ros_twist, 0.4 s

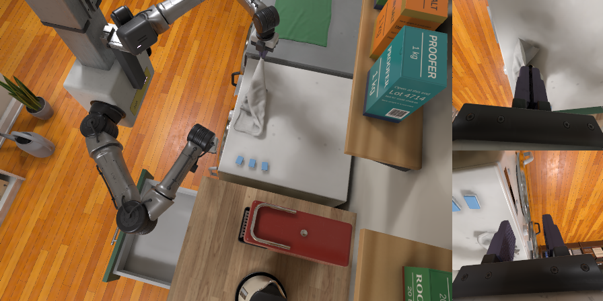R 427 -179 984, -1 16 -99, -100 -5 0, 42. L 557 255 1060, 7 1 -100, 97 -25 7, 2. Base. Camera 598 -535 2036, -8 32 -94, 97 24 0

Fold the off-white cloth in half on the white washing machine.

right_twist: {linear: {x: 0.101, y: 0.103, z: 0.022}, angular: {x: 0.65, y: 0.04, z: -0.10}}
right_gripper: {position: 0.065}
left_twist: {linear: {x: 0.005, y: -0.058, z: 0.198}, angular: {x: 0.11, y: -0.24, z: -0.87}}
left_gripper: {position: 0.000}
cmd_vel: {linear: {x: 0.000, y: 0.000}, angular: {z: 0.000}}
